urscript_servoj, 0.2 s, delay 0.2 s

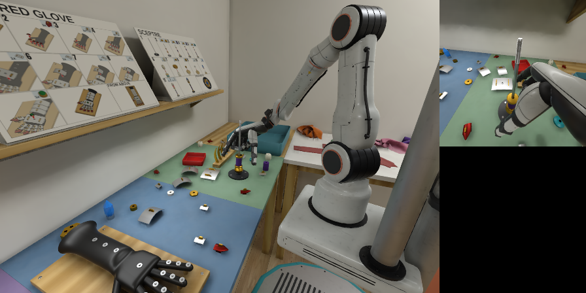R joints 39 6 132 51 57 -93, 489 -88 875, 0 50 -87, 100 0 0, 99, tips 22 -15 175, 22 148 176, 9 61 105, -14 57 92, -31 56 82. Torso joints 430. Base. Camera 39 668 1281, 55 -75 -37, -81 -59 0
servoj([0.6723, 0.0977, 2.3065, 0.8924, 0.9936, -1.6214])
rq_move(70)
set_thumb([0.022, -0.015, 0.175])
set_index([0.022, 0.148, 0.176])
set_middle([0.009, 0.061, 0.105])
set_ring([-0.014, 0.057, 0.092])
set_little([-0.031, 0.056, 0.082])
set_torso([0.430])
set_base([0.000, 0.000, 0.0000])

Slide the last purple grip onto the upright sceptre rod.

servoj([0.7777, 0.1494, 2.2210, 0.7800, 1.0851, -1.6638])
rq_move(122)
set_thumb([0.021, 0.004, 0.177])
set_index([0.021, 0.127, 0.178])
set_ring([-0.014, 0.057, 0.094])
set_little([-0.030, 0.056, 0.084])
